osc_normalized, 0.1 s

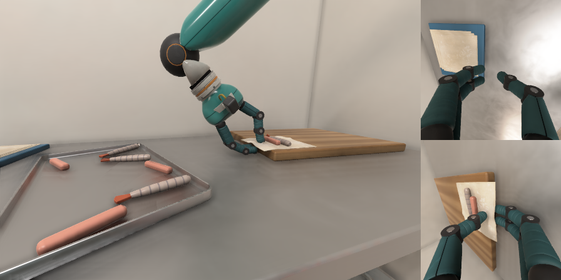R 502 -236 874, -7 -68 -73, 7 73 -68, 13, tips 0 -16 145, 12 14 147, -12 15 147. L 495 322 938, 24 0 -97, -97 1 -24, 21, tips 0 20 145, 12 -18 147, -12 -18 147. Base. Head -18 12. Camera 184 -29 957, 93 -30 -21, -31 -95 0

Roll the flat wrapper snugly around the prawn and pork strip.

[0.000, -0.009, 0.005, 0.000, 0.000, 0.000, 0.79, 0.000, 0.000, 0.000, 0.000, 0.000, 0.000, 0.000, 0.000, 0.000, 0.000, 0.000, 0.000, 0.000, 0.000, 0.000, 0.67, 0.000, 0.000, 0.000, 0.000, 0.000, 0.000, 0.000, 0.000, 0.000, 0.000, 0.000, 0.000, 0.000, 0.000]
